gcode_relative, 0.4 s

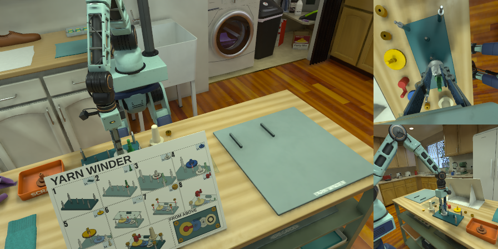R 452 -170 58, 0 0 -100, -100 -5 0, 27. Base. Camera 1270 -192 740, -74 28 -61, 39 92 -6

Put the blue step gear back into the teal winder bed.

G91 G1 X0.9 Y2.1 Z29.2
